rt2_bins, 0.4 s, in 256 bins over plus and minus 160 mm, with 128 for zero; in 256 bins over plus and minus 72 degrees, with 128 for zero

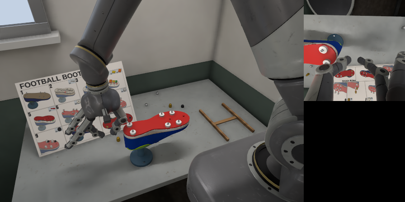R 444 302 168, 5 0 -100, 4 100 0, 17, tips 0 -21 176, 30 122 160, 0 19 177, -30 121 160. Base. Camera -78 331 656, 76 -28 -59, -36 -93 -2

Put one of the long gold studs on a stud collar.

0 169 126 97 127 130 173 214 128 127 128 128 129 127 128 128 128 128 129 127 128 128 128
